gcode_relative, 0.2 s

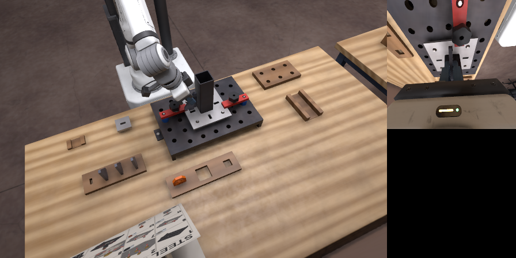R 410 89 917, 0 42 -91, -100 1 0, 7. Base. Camera 909 -76 1522, -53 17 -83, 38 92 -5

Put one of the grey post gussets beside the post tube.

G91 G1 X0.4 Y-0.5 Z-4.4 A0.0 B0.0 C0.0 S0.0
